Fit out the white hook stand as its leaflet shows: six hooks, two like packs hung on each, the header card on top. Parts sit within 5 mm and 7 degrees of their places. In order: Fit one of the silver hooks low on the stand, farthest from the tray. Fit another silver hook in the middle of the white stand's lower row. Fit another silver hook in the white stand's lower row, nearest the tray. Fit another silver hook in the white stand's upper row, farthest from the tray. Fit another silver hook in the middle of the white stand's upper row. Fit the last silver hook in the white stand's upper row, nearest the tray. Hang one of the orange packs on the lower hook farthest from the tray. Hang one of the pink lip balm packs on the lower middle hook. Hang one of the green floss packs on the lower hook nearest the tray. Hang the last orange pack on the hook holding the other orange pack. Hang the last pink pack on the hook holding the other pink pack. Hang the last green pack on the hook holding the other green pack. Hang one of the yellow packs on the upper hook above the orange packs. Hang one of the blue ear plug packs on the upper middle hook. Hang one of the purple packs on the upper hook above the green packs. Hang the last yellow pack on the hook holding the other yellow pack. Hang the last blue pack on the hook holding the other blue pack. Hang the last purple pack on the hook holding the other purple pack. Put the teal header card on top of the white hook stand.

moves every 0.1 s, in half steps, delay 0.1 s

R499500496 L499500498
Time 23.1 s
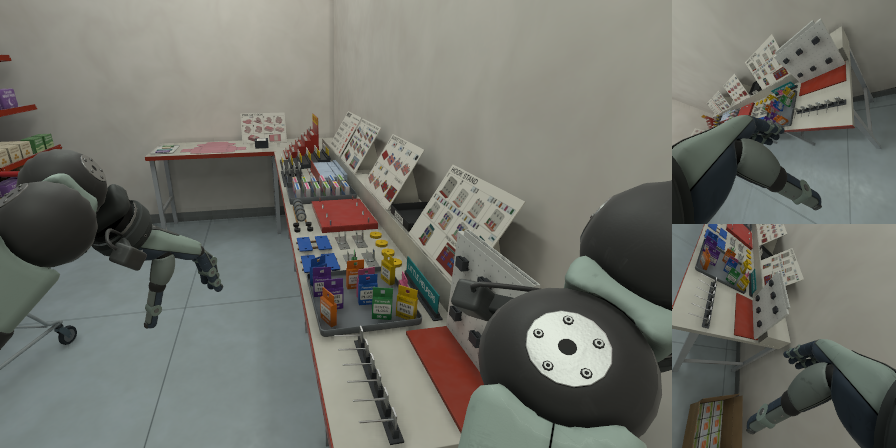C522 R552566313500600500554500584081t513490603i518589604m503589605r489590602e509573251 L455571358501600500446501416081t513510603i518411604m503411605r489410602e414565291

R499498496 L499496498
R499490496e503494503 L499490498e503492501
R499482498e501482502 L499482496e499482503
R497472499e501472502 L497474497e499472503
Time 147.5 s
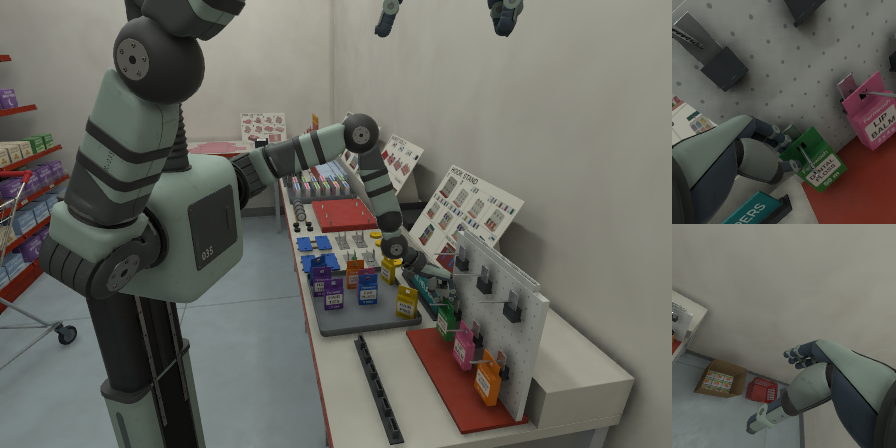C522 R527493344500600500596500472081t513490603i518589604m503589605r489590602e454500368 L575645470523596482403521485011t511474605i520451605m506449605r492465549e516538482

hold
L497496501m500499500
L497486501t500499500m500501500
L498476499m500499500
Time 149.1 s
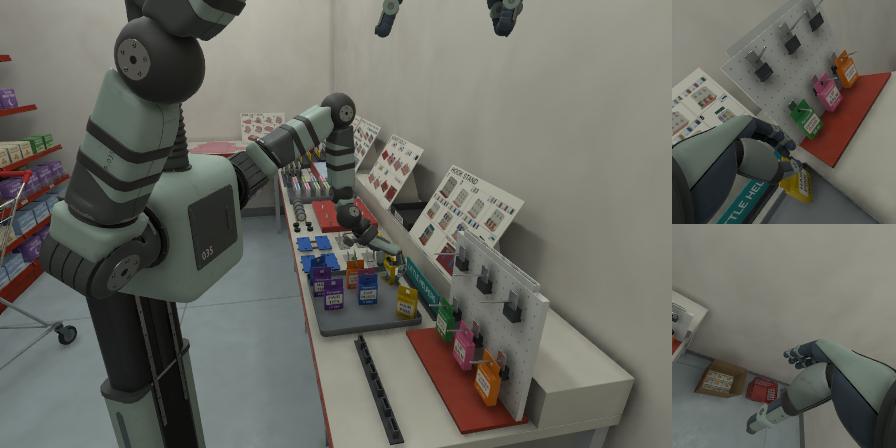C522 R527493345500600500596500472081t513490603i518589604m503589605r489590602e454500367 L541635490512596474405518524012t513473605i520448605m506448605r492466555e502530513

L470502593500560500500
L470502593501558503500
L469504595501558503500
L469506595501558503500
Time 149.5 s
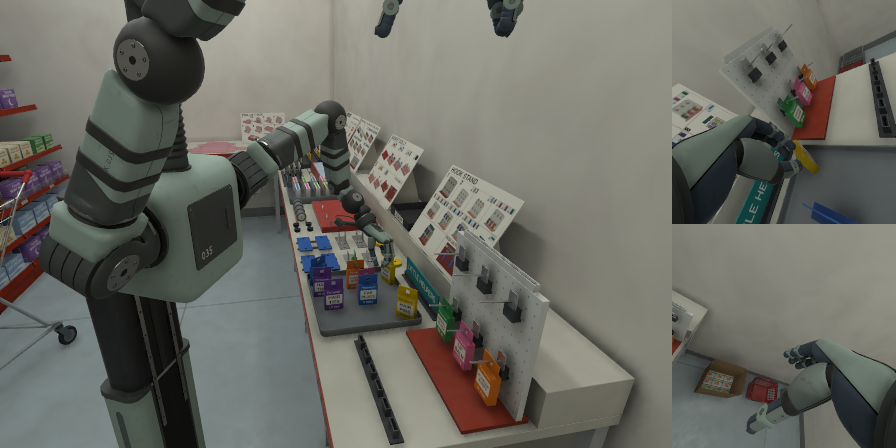C522 R527494344500600500596500472081t513490603i518589604m503589605r489590602e454500367 L535636510499596473424517563012t513473605i520448605m506448605r492466555e498537524

L468506597501558503500
L469504595501558503500
L470506589503556502500e450582563
L474510577504550500500e447580557
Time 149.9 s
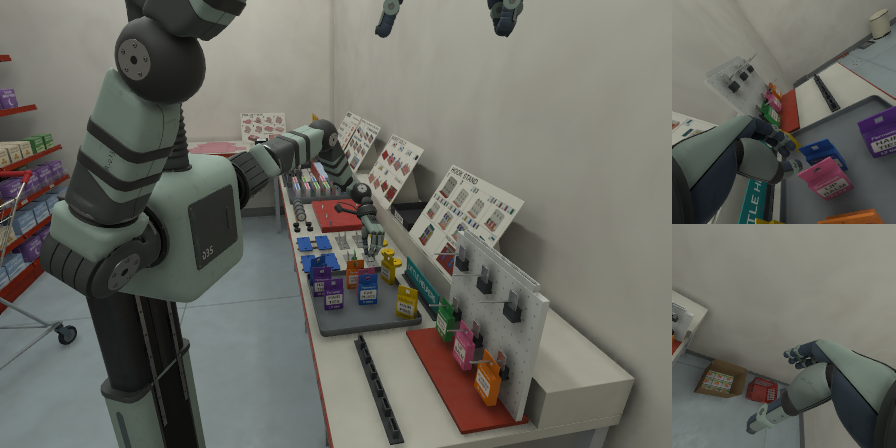C522 R527493344500600500596500472081t513490603i518589604m503589605r489590602e455500367 L528638531486596477456515589012t513473605i520448605m506448605r492466555e490552537

L481518554503538499500
L487524527502526501500
L493516508
L498504499502504501500
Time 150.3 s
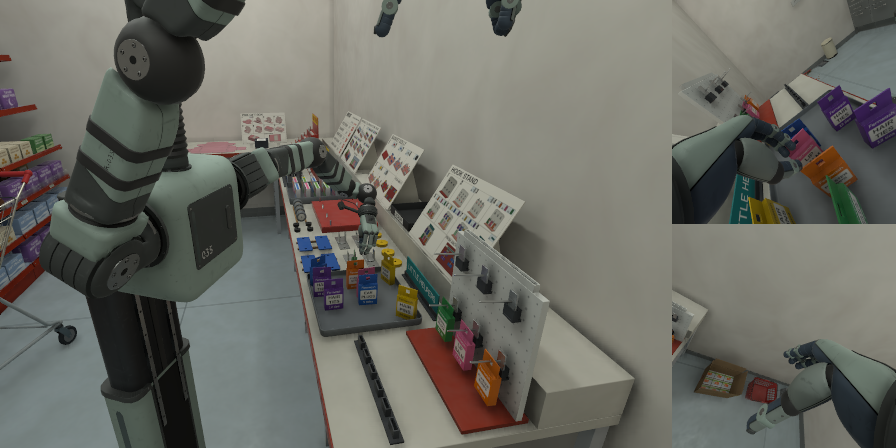C522 R527493344500600500596500472081t513490603i518589604m503589605r489590602e455500367 L525642539481596481475514596012t513473605i520448605m506448605r492466555e485563541

hold
hold
hold
L497496498
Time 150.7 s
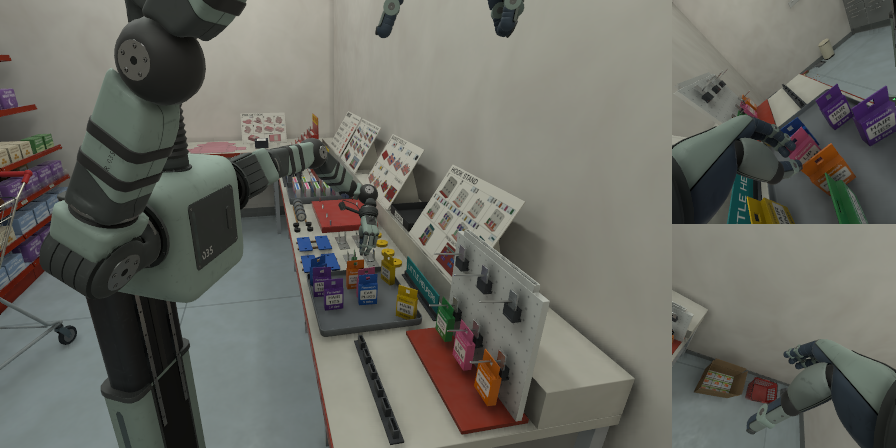C522 R527494344500600500596500472081t513490603i518589604m503589605r489590602e454500367 L526642539481596482475513596012t513473605i520448605m506448605r492466555e485562541

L495508497t500503500i500497500m500497500
L491526495
L491538495
L493538496
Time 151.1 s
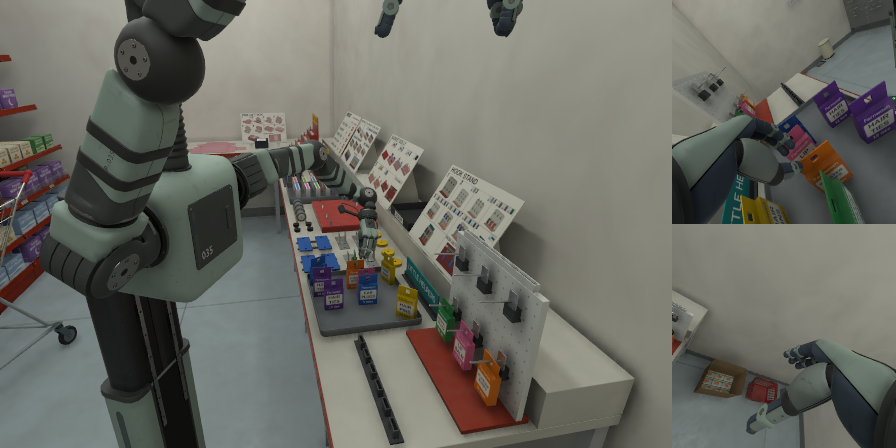C522 R527494344500600500596500472081t513490603i518589604m503589605r489590602e455500367 L525647538481596481475514596017t512476605i520446605m506446605r492466555e485565541

L497528498
L497512498
hold
hold
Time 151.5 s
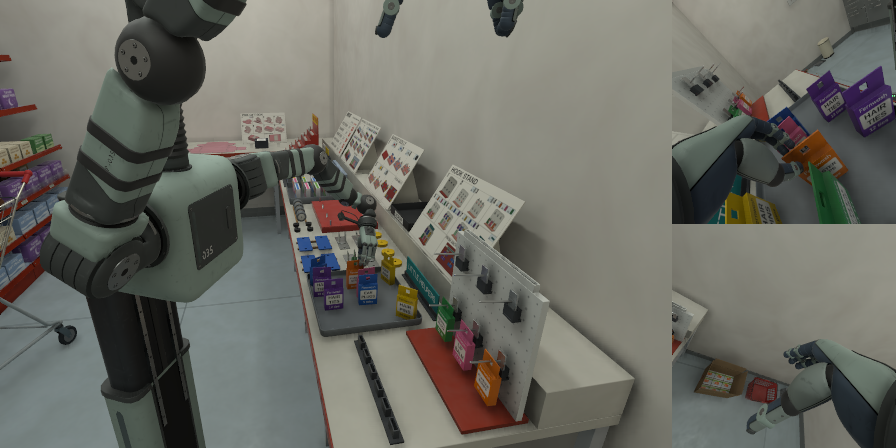C522 R527494344500600500596500472081t513490603i518589604m503589605r489590602e455500367 L525651538481596481475514596018t512476605i520445605m506445605r492466555e485567541

hold
hold
hold
L498496496
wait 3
Lt500495500i500502500m500503500
L497496498t500494500i500504500m500504500
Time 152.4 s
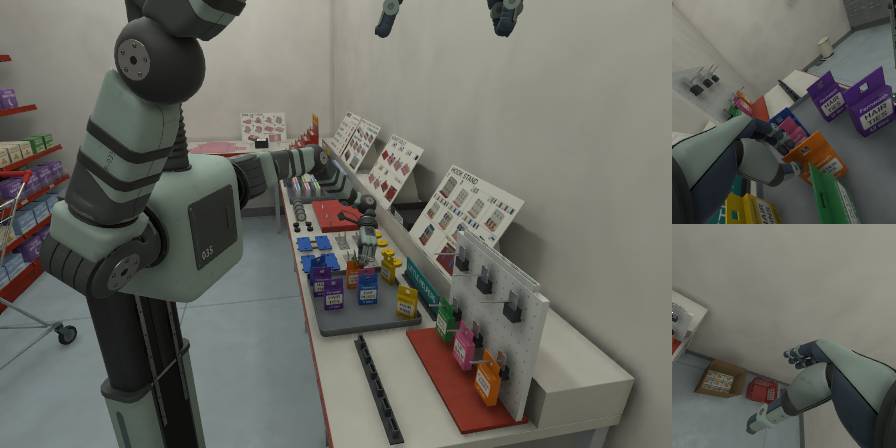C522 R527494344500600500596500472081t513490603i518589604m503589605r489590602e455500367 L525651538481596482475513596018t512476605i520445605m506445605r492466555e485567541

Lt500494500m500505500
Lt500495500i500504500m500505500
Lt500495500i500504500m500505500
Lt500495500i500504500m500505500
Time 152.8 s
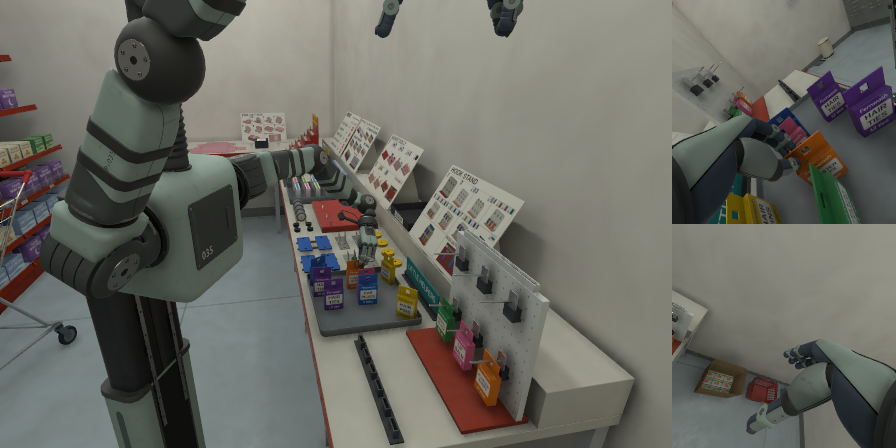C522 R527494344500600500596500472081t513490603i518589604m503589605r489590602e455500367 L525651538481596482475513596006t512469605i520450605m506451605r492466555e485567541

Lt500495500i500504500m500505500
Lt500499500i500504500m500503500
Lt500496499i500501500
Lt501490497i499502499m499503498r500500499
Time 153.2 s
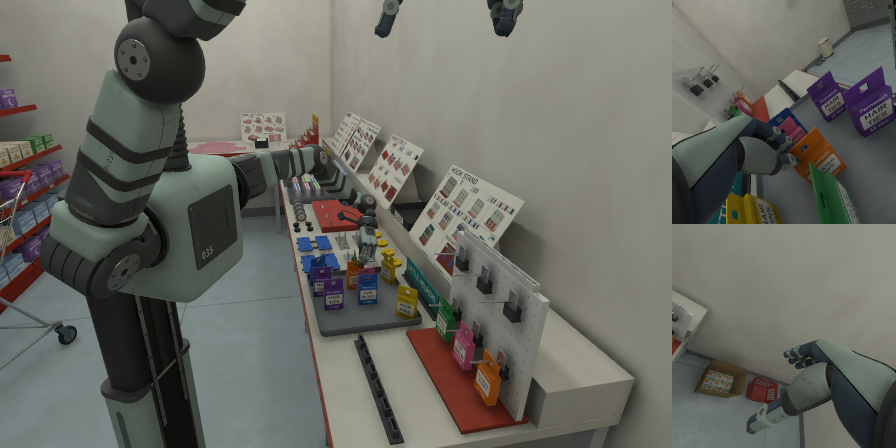C522 R527494344500600500596500472081t513490603i518589604m503589605r489590602e455500367 L525651538481596482475513596000t513467605i520454606m506455606r492466555e485567541

Lt501484494i499504498m499505497r500500497
Lt501484493i499506497m499506496
Li499508497m499508496
L498484496t501488496i499506498m499507497r500500498
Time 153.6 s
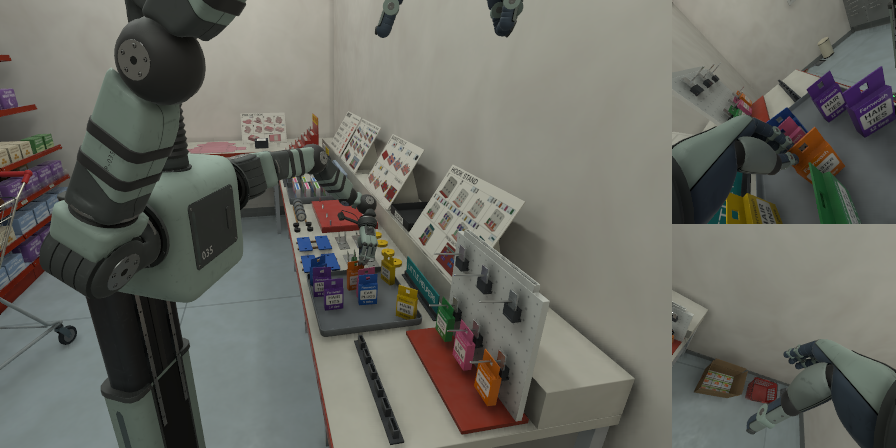C522 R527494344500600500596500472081t513490603i518589604m503589605r489590602e455500367 L525651538481596482475513596000t513464604i520453605m505455605r492466553e485567541

L498460496t501490497m500506498r500500498
L497434498t501490497i499504499m500505498r500500498
L495412497t501491497r500500498
L495400493r500500498
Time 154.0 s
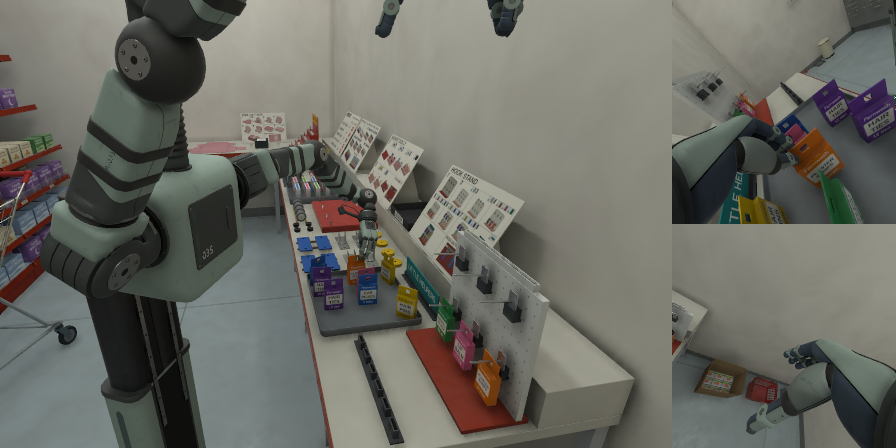C522 R527494344500600500596500472081t513490603i518589604m503589605r489590602e454500367 L525642538481597482475513596000t513465605i520454605m505455606r492466551e485560541

L498394487500498500500t500492497r500499498e494432499
L501416462499488502500m500504498e504410481
L509452424499474502500i499503499r500499499
L513480401499466502500r500499500
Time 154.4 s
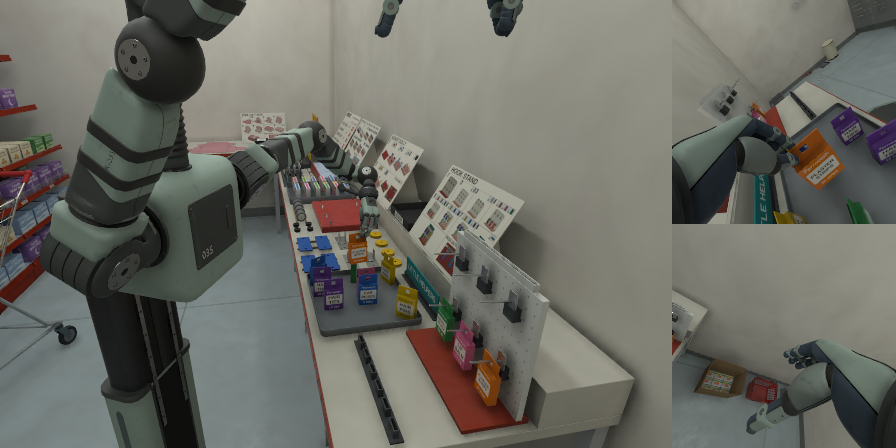C522 R527493344500600500596500472081t513490603i518589604m503589605r489590602e454500367 L526623533482596480469514594000t512465605i520454605m505455606r492465548e488541535

L515492393499464502500t501492498
L516494392502462501500t501493498
L515496393502462501500
L515496393500462500500
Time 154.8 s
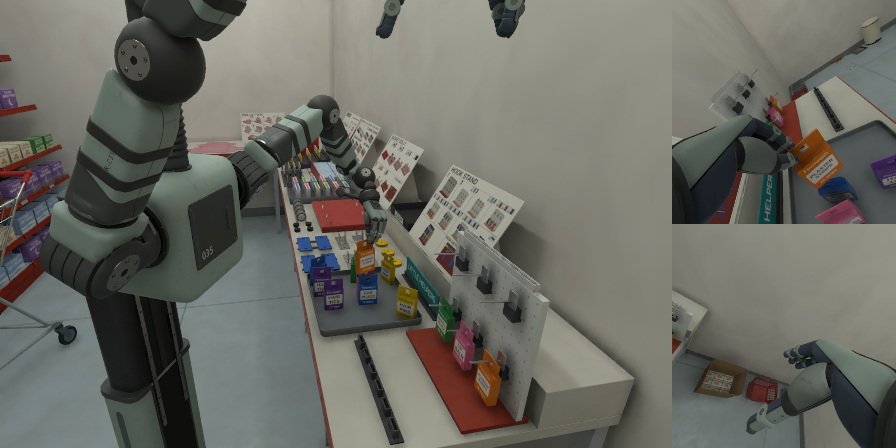C522 R528494344500600500596500472081t513490603i518589604m503589605r489590602e454500367 L531621510488597477445512583000t513465605i520454605m506455606r492464548e496526518

L515496393499462502500
L516496392499462502500
L516498392500462500500
L516500392500462500500
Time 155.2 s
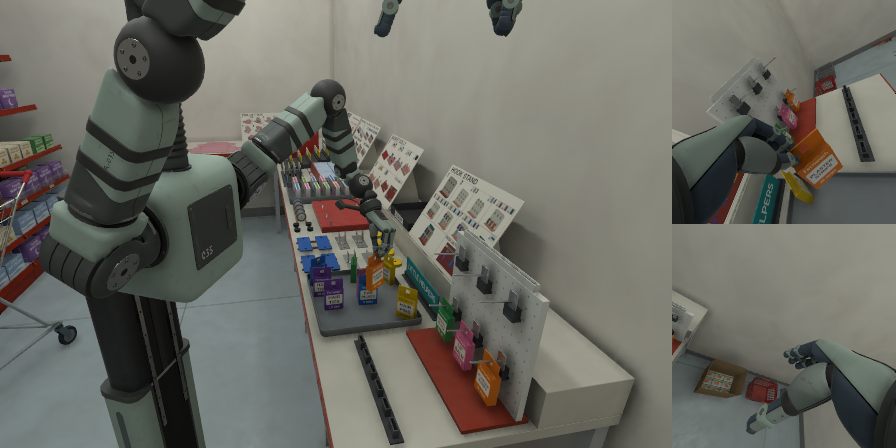C522 R527493344500600500596500472081t513490603i518589604m503589605r489590602e454500367 L535621487494596474424512564000t513465605i520454605m506455606r492464549e499518505

L517502394502462501500
L521506399502464501500
L529512406500468500500
L535520414500470500500
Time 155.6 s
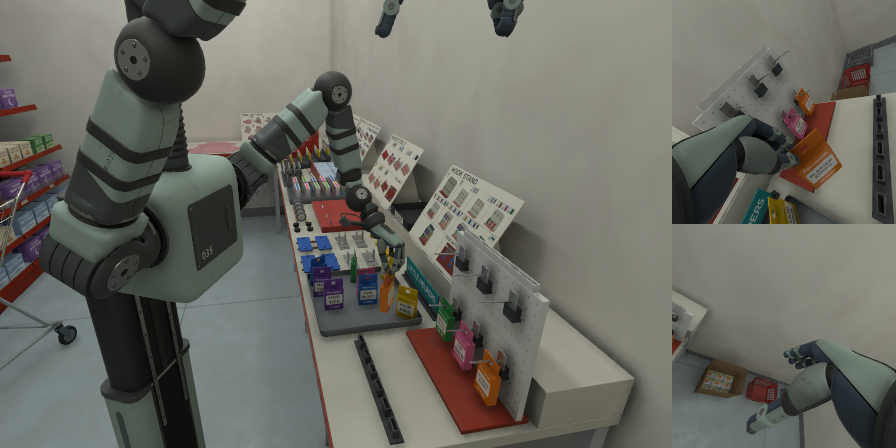C522 R527494344500600500596500472081t513490603i518589604m503589605r489590602e454500368 L540623465500596474410511541000t513465605i520454605m506455606r492464549e503516487

L539524421500472500500
L541526424500474500500
L540526426500474500500
L540526426500472500500
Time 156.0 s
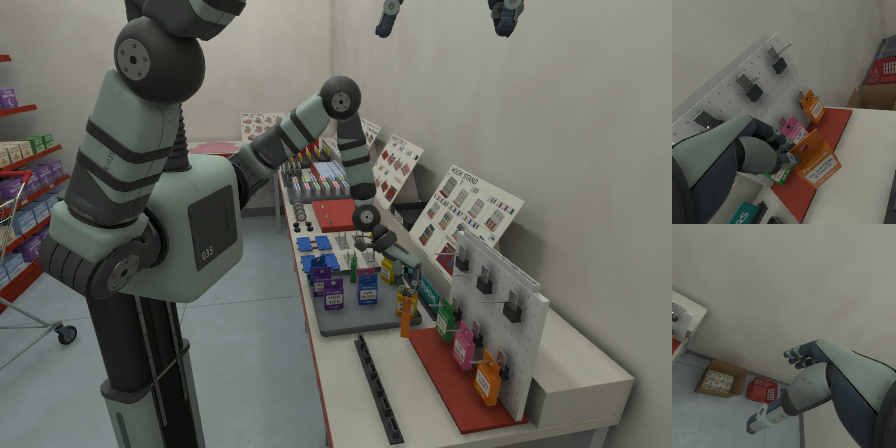C522 R527494344500600500596500472081t513490603i518589604m503589605r489590602e454500368 L549628448505596474403511522000t513465605i520454605m506455606r492464549e505519465

L542526427500472500500
L542526427500474500500t500493497r500500501
L541528429500474500500e499544437
L543528430500474500500e510548462
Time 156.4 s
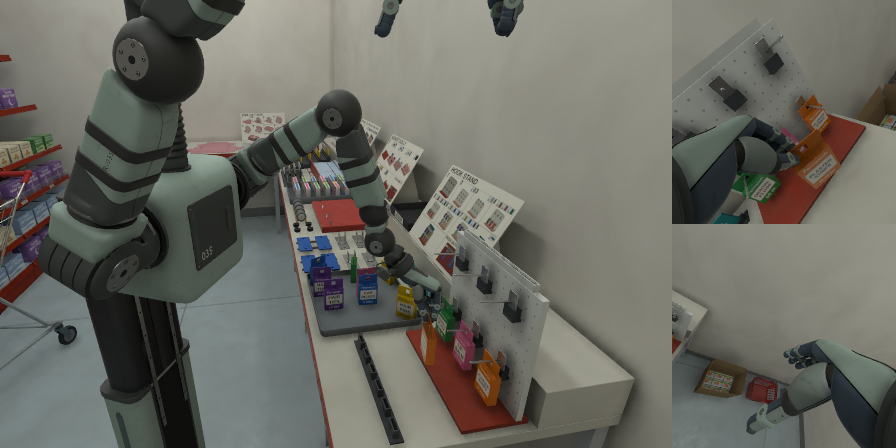C522 R527493344500600500596500472081t513490603i518589604m503589605r489590602e454500368 L559634431509596475401511503000t513465605i520454605m506455606r492464549e504527448

L543526430501474498500e515552474
L537522440501476498500e517552482
L527516453500482500500e513544485
L516508472500488500500e507530488
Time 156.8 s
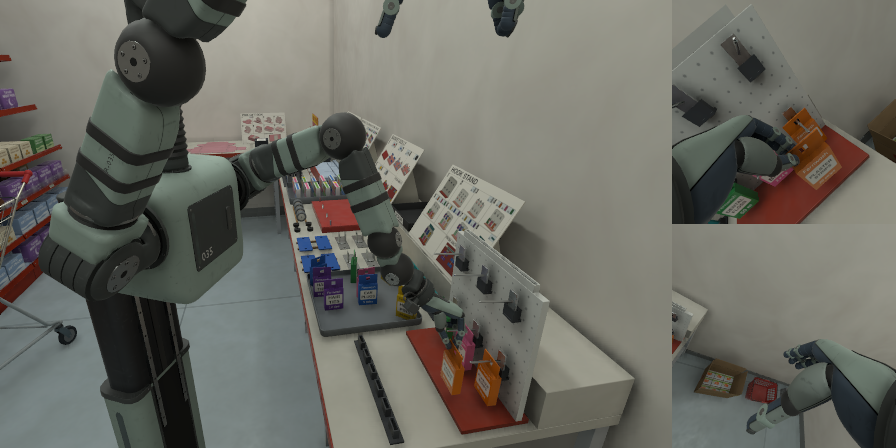C522 R527494344500600500596500472081t513490603i518589604m503589605r489590602e454500367 L567640417514596477402510486000t513465605i520454605m506455605r492464549e507537444

L504502489
hold
hold
hold
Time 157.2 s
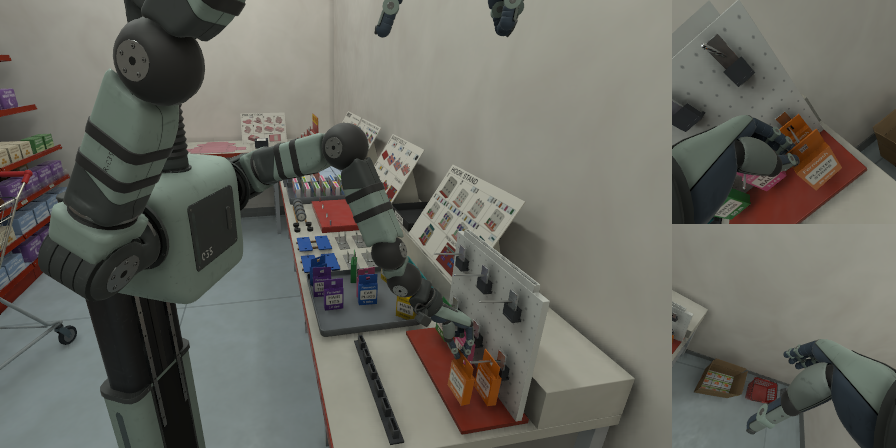C522 R527493344500600500596500472081t513490603i518589604m503589605r489590602e454500368 L569640415514596478402510482000t513465605i520454605m506455605r492464549e507538443

hold
L499500502
L500500504
L499500506
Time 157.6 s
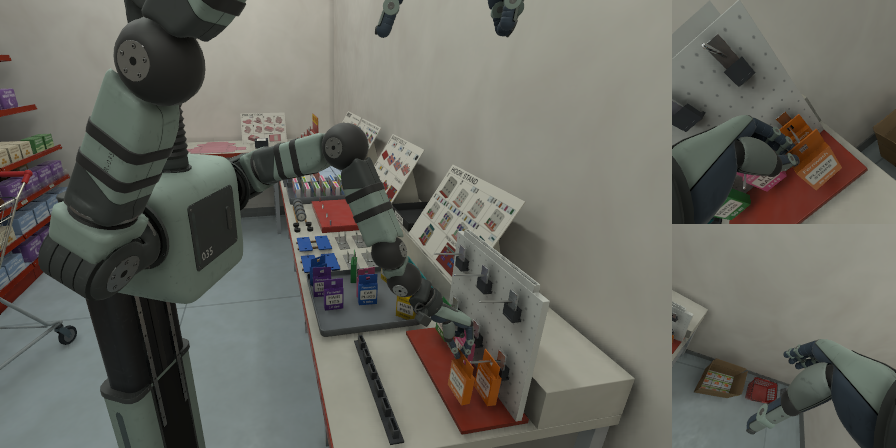C522 R527494344500600500596500472081t513490603i518589604m503589605r489590602e454500367 L569641415514596478402510482000t513465605i520454605m506455605r492464549e507538443

hold
hold
hold
L505500503494506499500
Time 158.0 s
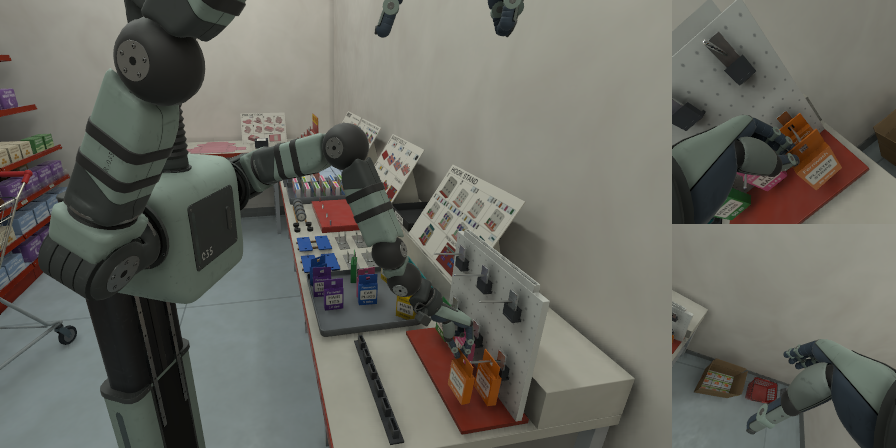C522 R527494344500600500596500472081t513490603i518589604m503589605r489590602e454500367 L569641415514596478402511482000t513465605i520454605m506455605r492464549e507538443

L512502503490510497500
L519504506492508498500
L524504507
L522504506
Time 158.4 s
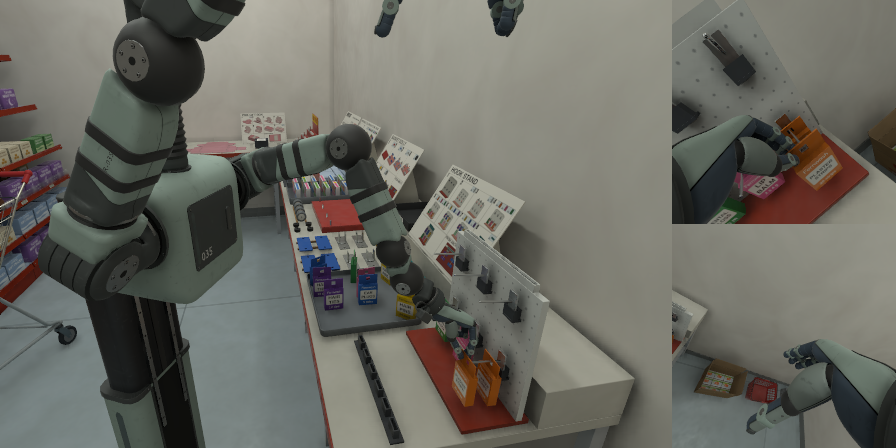C522 R527493344500600500596500472081t513490603i518589604m503589605r489590602e454500367 L573642416514595472402511487000t513465605i520454605m506455605r492464549e510540447

L514506504
L506504501
hold
hold
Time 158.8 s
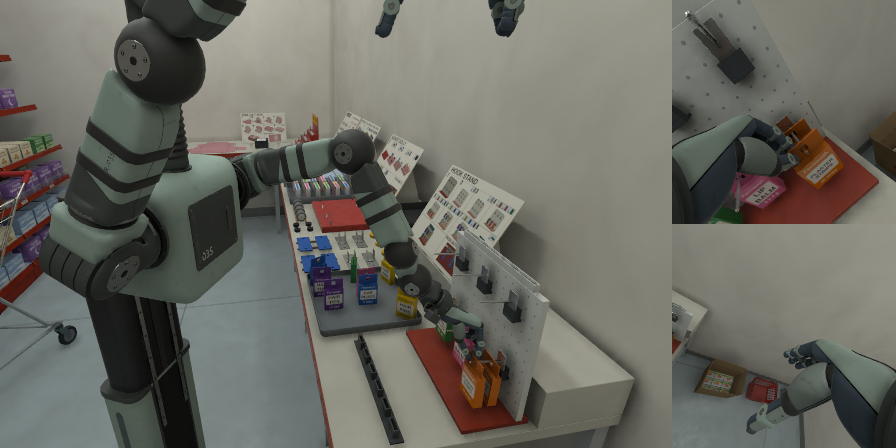C522 R527494344500600500596500472081t513490603i518589604m503589605r489590602e454500367 L576643416514595472401511487000t513465605i520454605m506455605r492464549e511542447

hold
hold
hold
hold
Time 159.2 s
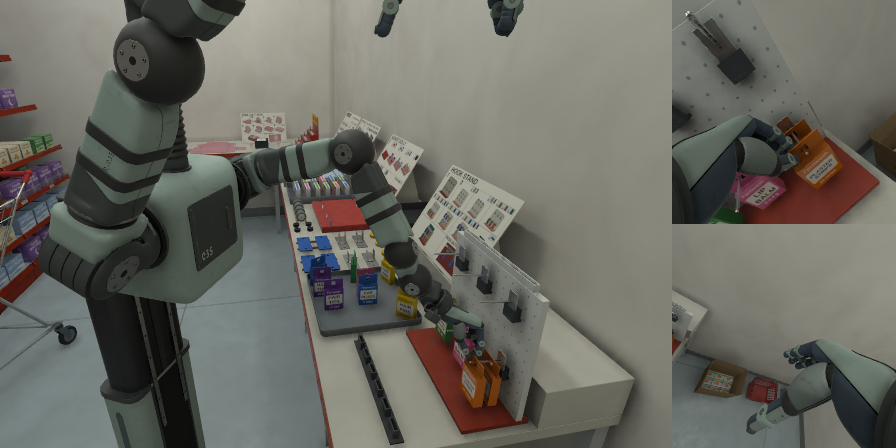C522 R527493344500600500596500472081t513490603i518589604m503589605r489590602e454500367 L576643416514595472402511487000t513465605i520454605m506455605r492464549e511542447

hold
hold
L497498501t500501500i500499500m501499500
Lt501501500
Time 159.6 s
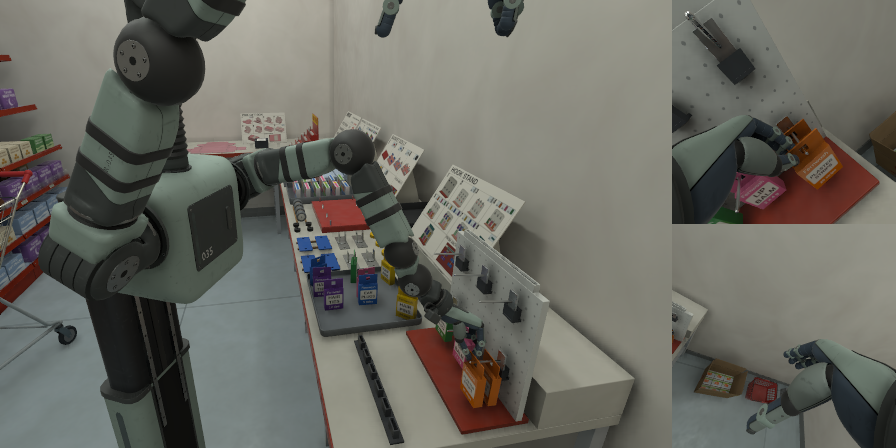C522 R527494344500600500596500472081t513490603i518589604m503589605r489590602e454500367 L576643416514595472402511487000t513466605i520453605m506455605r492464549e511542447

Lt501501500i500499500m501499500
Lt501501500i500499500m500498500
Li500499500
Lt500501500i500499500
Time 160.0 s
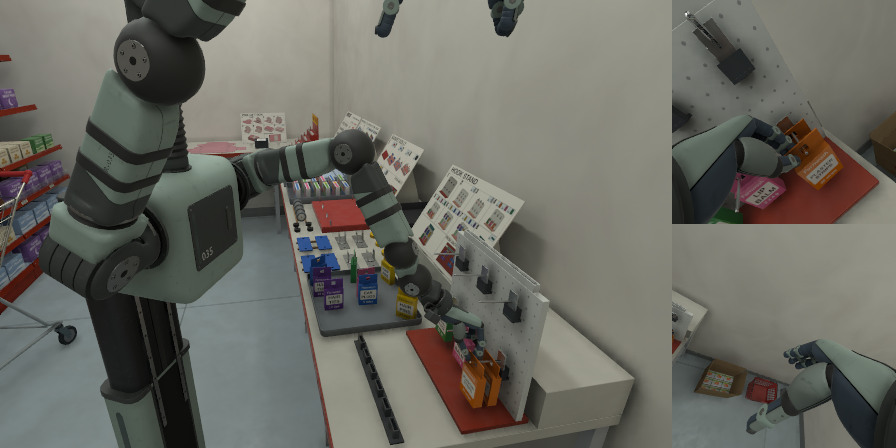C522 R527494344500600500596500472081t513490603i518589604m503589605r489590602e454500367 L576643416514595472402511487003t514467605i520452606m506453606r492464549e511542447

Lt499501499i500499500m500498500
Li500499500
Li500499500
Lt499503500i500499500m500498500
Lt499503500i500499500
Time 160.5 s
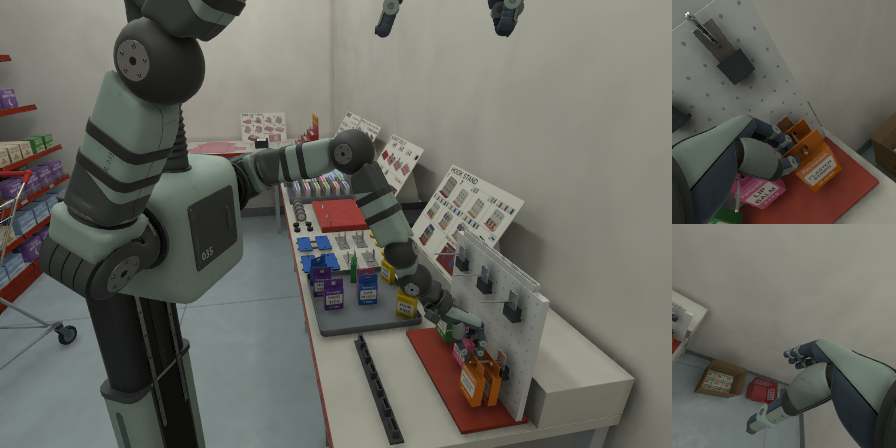C522 R527494344500600500596500472081t513490603i518589604m503589605r489590602e454500367 L576643416514595472402511487005t513468604i520451605m506451606r492464549e511542447

Lt499503500i500499500
Lt500502501i500499500m499499500r500502506
L497490501t500505501i500496500m499496500
L497480501i500496500
